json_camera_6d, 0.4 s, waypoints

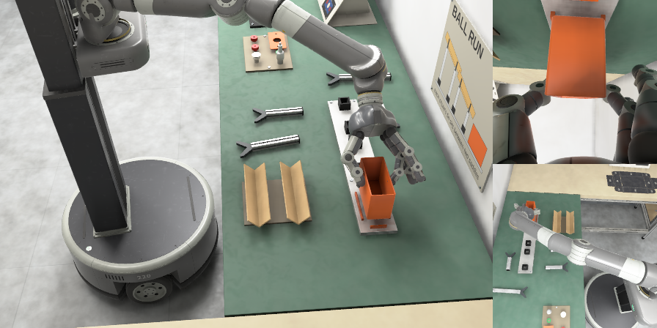R 314 32 1320, 5 99 -13, 100 -5 0, 51, tips 0 -39 175, 30 95 177, 0 36 178, -30 95 177. Camera 1068, -5 -71 -70
{"arm": {"position": [0.314, 0.032, 1.320], "rotation": [0.002, 0.126, 0.992, 0.999, -0.055, 0.004], "gripper": 0.051, "thumb": [0.000, -0.039, 0.175], "index": [0.030, 0.095, 0.177], "middle": [0.000, 0.036, 0.178], "ring": [-0.030, 0.095, 0.177]}}

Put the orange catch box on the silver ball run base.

{"arm": {"position": [0.313, 0.042, 1.328], "rotation": [0.007, 0.132, 0.991, 0.998, -0.067, 0.002], "gripper": 0.037, "thumb": [0.000, -0.015, 0.169], "index": [0.030, 0.096, 0.176], "middle": [0.000, -0.001, 0.165], "ring": [-0.030, 0.096, 0.176]}}
